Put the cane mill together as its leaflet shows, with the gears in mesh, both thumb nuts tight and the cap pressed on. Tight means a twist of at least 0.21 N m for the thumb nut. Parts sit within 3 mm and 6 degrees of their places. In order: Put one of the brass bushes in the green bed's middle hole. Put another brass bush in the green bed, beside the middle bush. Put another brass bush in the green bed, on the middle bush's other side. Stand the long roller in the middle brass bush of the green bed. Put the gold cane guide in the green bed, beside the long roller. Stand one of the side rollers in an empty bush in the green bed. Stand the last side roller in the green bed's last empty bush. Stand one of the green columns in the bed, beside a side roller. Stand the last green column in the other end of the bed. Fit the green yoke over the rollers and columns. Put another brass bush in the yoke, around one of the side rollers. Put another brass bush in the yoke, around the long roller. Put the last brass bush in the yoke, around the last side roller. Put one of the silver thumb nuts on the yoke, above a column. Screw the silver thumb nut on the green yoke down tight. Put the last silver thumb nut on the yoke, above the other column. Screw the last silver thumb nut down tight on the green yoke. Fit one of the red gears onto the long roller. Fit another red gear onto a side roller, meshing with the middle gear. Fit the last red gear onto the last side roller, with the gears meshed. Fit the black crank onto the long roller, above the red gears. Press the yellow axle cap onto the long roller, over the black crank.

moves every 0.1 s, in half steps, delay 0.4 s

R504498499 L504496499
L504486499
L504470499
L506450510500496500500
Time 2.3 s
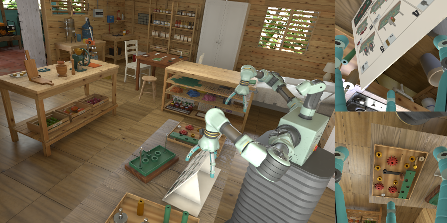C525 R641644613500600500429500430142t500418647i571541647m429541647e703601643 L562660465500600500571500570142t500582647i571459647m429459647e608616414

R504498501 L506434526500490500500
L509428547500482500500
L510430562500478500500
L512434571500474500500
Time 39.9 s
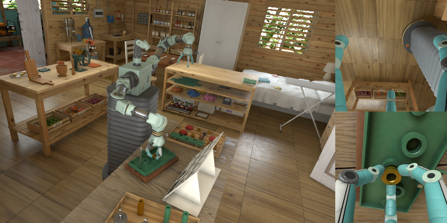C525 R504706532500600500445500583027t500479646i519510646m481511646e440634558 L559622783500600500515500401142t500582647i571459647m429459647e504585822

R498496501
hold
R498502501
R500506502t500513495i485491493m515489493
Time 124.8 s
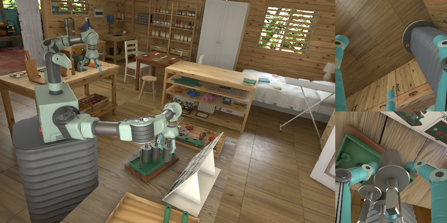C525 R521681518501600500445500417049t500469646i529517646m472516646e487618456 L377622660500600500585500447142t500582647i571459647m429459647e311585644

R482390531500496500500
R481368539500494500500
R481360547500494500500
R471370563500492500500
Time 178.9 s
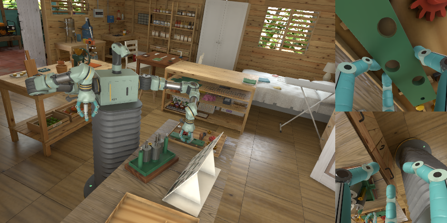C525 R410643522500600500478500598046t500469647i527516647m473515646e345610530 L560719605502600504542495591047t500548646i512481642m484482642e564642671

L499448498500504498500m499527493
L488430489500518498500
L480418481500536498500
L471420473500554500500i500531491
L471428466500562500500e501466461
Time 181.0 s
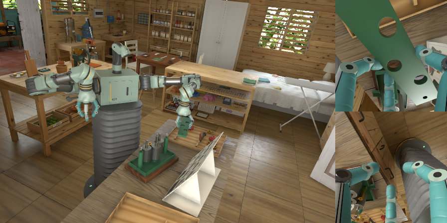C525 R410643522500600499478500598046t500469647i527516647m473515646e345610530 L544679585503600499596497472047t500550646i511483642m481484643e563620653

L472470469500566498500t500457485i501531491m500526493
L470472468499566498500
L470474468498566500500
L470474468498564500500
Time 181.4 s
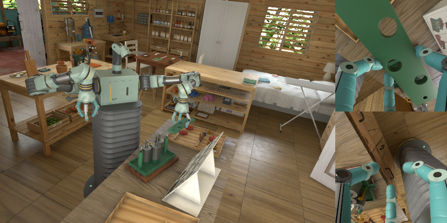C525 R410643522500600499478500598046t500469647i527516647m473515646e345610530 L539671578501600498573498431047t500550646i511483642m481484643e560613645

L472476469498564500500
L474476469498566500500
L474478469498566500500
L474478469498566500500
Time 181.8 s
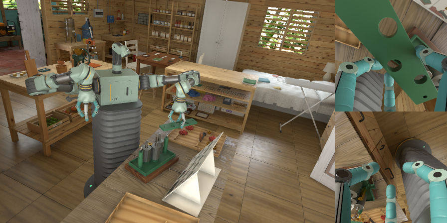C525 R410643522500600499478500598046t500469647i527516647m473515646e345610530 L535668572501600498544498410048t500551646i511483642m481485643e558611640

L474478469498566500500
L472478469498566500500
L472478471498566500500i502530492m500525493
L472480471498566500500
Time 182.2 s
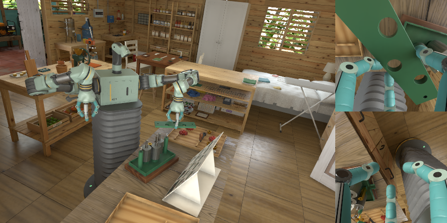C525 R410643522500600499478500598046t500469647i527516647m473515646e344610530 L530666566500600498504498400048t500551646i511483642m481485643e555608634

L474480471498566500500
L474480471498566500500
L476478470498566500500
L474478469500566500500
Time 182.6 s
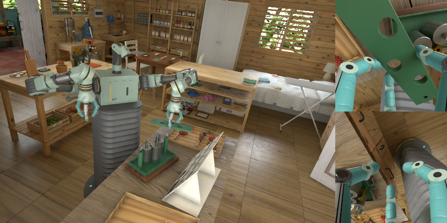C525 R410643522500600500478500598046t500469647i527516647m473515646e344610530 L526664560499600498463498407048t500551646i511483643m481485643e551605628

L476478470500566500500
L474478471498566501500
L473480473498566501500
L471480473498566501500
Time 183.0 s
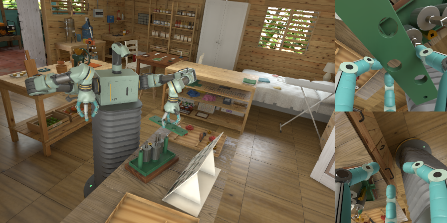C525 R410643522500600500478500598046t500469647i527516647m473515646e344610530 L521662554499600499429499430048t500551646i512483643m481485643e547603621

L473482473498566500500
L474484471498566500500
L474486471500566500500
L472488471500564500500
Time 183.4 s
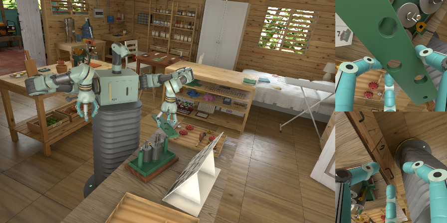C525 R410643522500600500478500598046t500469647i527516647m473515646e344610530 L517659548498600500407498464048t500551646i512483643m481485643e542600615

L472490471500566500500
L472492471498566500500
L474496471498566501500
L475502476500562502500
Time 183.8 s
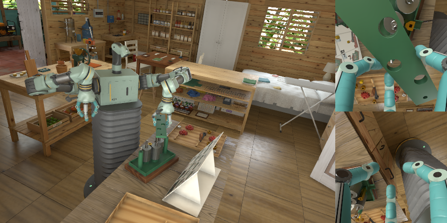C525 R410643522500600500478500598046t500469647i527516647m473515646e344610530 L512658542499600500400499505048t500551646i512483643m481485643e537599610

L481516483500548502500
L486526490500534500500
L495520497
hold
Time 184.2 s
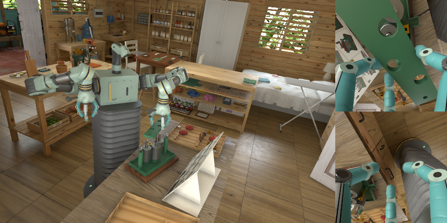C525 R409643522500600500478500598046t500469647i527516647m473515646e344610530 L507658536500600500411500545048t500551646i512483643m481485643e531599604

hold
hold
hold
hold
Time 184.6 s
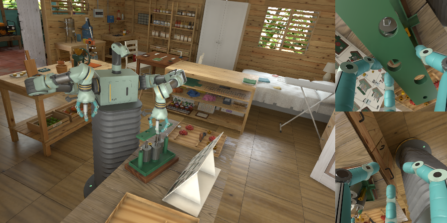C525 R409643522500600500478500598046t500469647i527516647m473515646e344610530 L504663533500600500424500565048t500551646i512483643m481485643e529601600

hold
L501492506
L502492509
hold
hold
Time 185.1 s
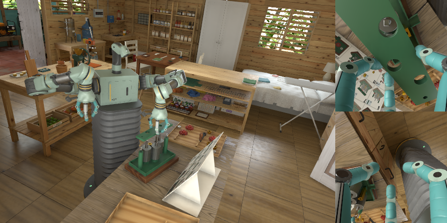C525 R409643522500600500478500598046t500469647i527516647m473515646e344610530 L505663533500600500424500565048t500551646i512483643m481485643e529602600

hold
L499490504501502502500
L500492498503506505500
L501496494503508507500
L501508496503506507500
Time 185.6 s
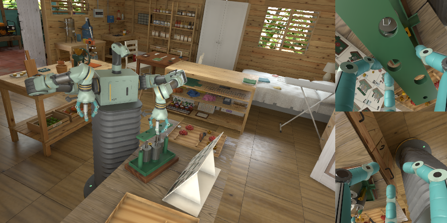C525 R409643522500600500478500598046t500469647i527516647m473515646e344610530 L505664533500600500424500565048t500551646i512483643m481485643e529602600

L502520500
L501530504
L501532504
L499534506
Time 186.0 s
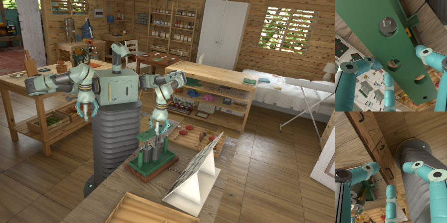C525 R409643522500600500478500598046t500469647i527516647m473515646e344610530 L505664532497600501427497568048t500551646i512483643m481485643e529603599

L499528504
L499516506
L501502504
hold
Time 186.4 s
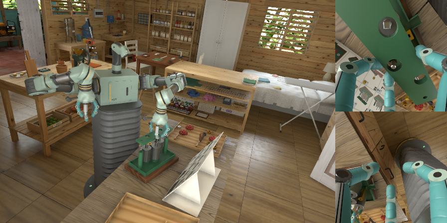C525 R410643522500600500478500598046t500469647i527516647m473515646e344610530 L505671532496600502427496568048t500551646i512483643m481485643e530606599

hold
hold
L499494506
L499498504500502500500
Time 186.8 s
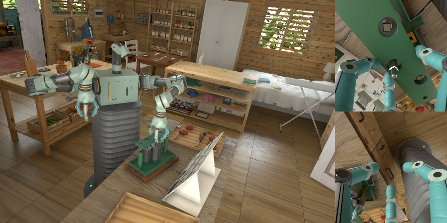C525 R409643522500600500478500598046t500469647i527516647m473515646e344610530 L505675531496600502427496568048t500551646i512483643m481485643e530609598

L499502504
L501504504
L501506504
L501506504
L501502504
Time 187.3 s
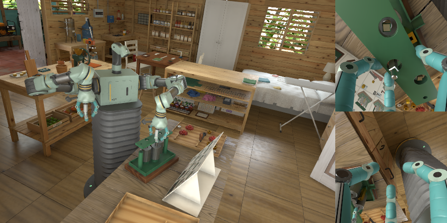C525 R409643522500600500478500598046t500469647i527516647m473515646e344610530 L505676531497600501427497569048t500551646i512483643m481485643e531609598

hold
hold
hold
hold
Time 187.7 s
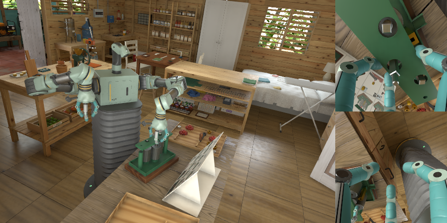C525 R409643522500600500478500598046t500469647i527516647m473515646e344610530 L505678531497600501427497569048t500551646i512483643m481485643e531611598

L499498504
L499504504
L499508504
L499504506
L499502506
L499500506
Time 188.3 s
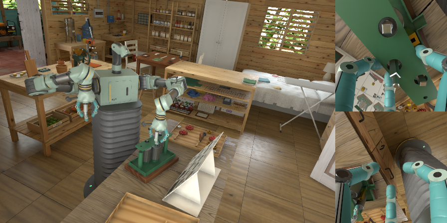C525 R409643522500600500478500598046t500469647i527516647m473515646e344610530 L505679531497600501427497569048t500551646i512483643m481485643e531611597

L501500506
L501500506
hold
hold
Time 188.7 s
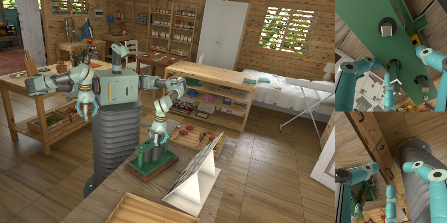C525 R409643522500600500478500598046t500469647i527516647m473515646e344610530 L505682531497600501427497569048t500551646i512483643m480485643e531613597

hold
L501496504
L501492504
L501492502
L503492503
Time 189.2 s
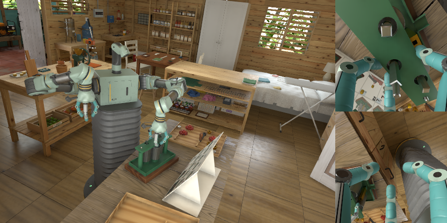C525 R409643522500600500478500598046t500469647i527516647m473515646e344610530 L505682531497600501427497569048t500551646i512483643m481485643e531614597

L505492505
L504492507
L502492509
L498488510
L494490509
L492490506
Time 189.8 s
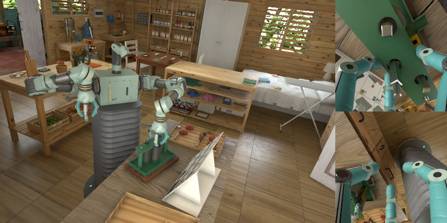C525 R409643522500600500478500598046t500469647i527516647m473515646e345610530 L505682531497600502427496569048t500551646i512483643m480485643e531613597

L493488503500500502500
L494490501
L497490497
L499490498
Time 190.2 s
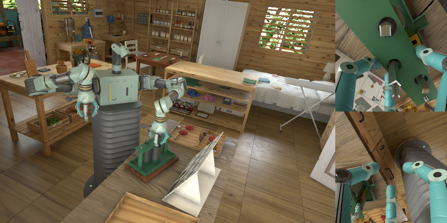C525 R410643522500600500478500598046t500469647i527516647m473515646e344610530 L505683532497600501427497568048t500551646i512483643m480485643e532613597

L502490500
L504488501
L503488503
L499488506
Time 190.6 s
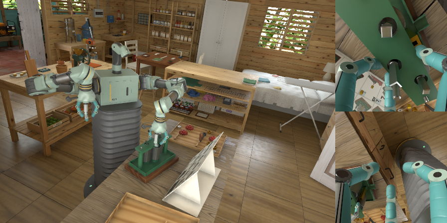C525 R410643522500600499478501598046t500469647i527516647m473515646e344610530 L505683531497600501427496568048t500551646i512484643m480485643e531614597

hold
L497490505i503530492m502524493
L499492506
hold
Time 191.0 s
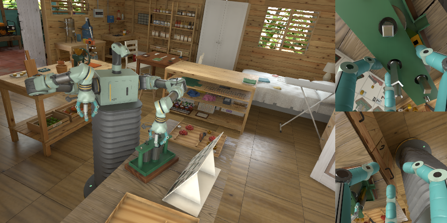C525 R409643522500600500478500598046t500469647i527516647m473515646e344610530 L505683531496600501427496568048t500551646i512484643m480485643e531614597

hold
hold
L499498504
L499510504500500500500t500466491i502523494m503517495
L501510506t500488499i500507499m502505499
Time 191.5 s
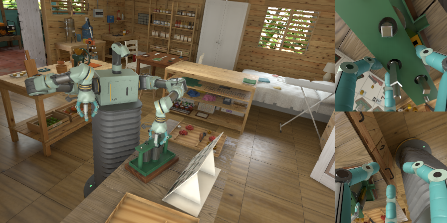C525 R409643522500600500478500598046t500469647i527516647m473515646e344610530 L505683531497600501427497569048t500551646i512484643m480485643e531614597

Lt500501500i501500500m499500500
Lt500502500i502499500m498500500
L499494504t500503500i503499500m496499500
Lt500503500i504499500m496499500
Lt500511500i523491502m477490502
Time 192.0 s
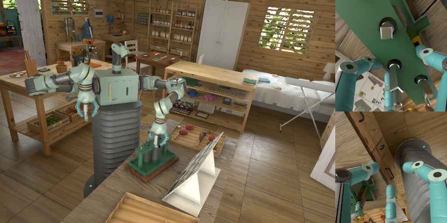C525 R410643522500600500478500598046t500469647i527516647m473515646e344610530 L505685531497600501427497568049t500552646i512483643m481484643e532615597

Lt500514500i540485501m467486501
Lt500508500i535489501m475490501
Lt500501500i518496500m489496500
Lt500495500i503501501m499500501
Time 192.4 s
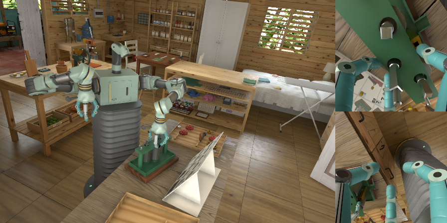C525 R409643522500600499478501598046t500469647i527516647m473515646e344610530 L505684531497600501427497569058t500556646i516480643m476482644e531615597

Lt500494500
L501494504t500493500
L501478504
L504456507500498500500i500501500
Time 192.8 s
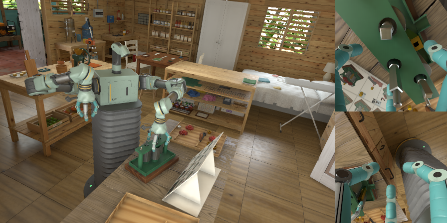C525 R409643522500600500478500598046t500469647i527516647m473515646e345610530 L505684531497600501427497569108t500566647i551469646m449471646e531615597

L519432525500490500500
L540418548500480500500t500498500i497502500m503502500
L568422578500466500500t500499500i500501500m501500500
L589440601500454500500t500494500i491505500m509505500
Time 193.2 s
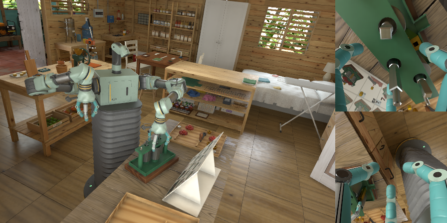C525 R409643522500600500478500598046t500469647i527516647m473515646e345610530 L505684531497600501427497569101t500559647i550470647m450471647e531614597

L603476613500446498500t500498500i497502500m503501500
L608506616500442498500t500497500i496502500m504502500
L610528616500442498500t500498500i498501500m502501500
L610532618502442500500i496502500m504503500
